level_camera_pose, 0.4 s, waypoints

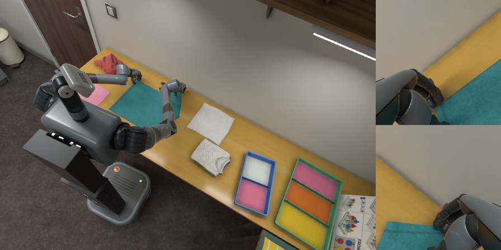R 68 1268 1015, 0 100 0, 48 0 88, 34, tips 16 21 124, 26 72 124, 6 72 125, -15 72 121. L -248 1267 1096, 0 100 0, -48 0 -87, 34, tips 17 -21 124, 26 -72 125, 6 -72 124, -15 -73 121. Base. Camera 2115, 10 86 50, 99 -11 0
R517817504500600500548500588034t500500500i500500500m500500500r500500500 L438817524500600500452500413034t500500500i500500500m500500500r500500500 B500500500

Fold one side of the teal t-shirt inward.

R517820504500600500548500588034t501499500r500501500 L438820524500600500452499412033i500499500r499499500
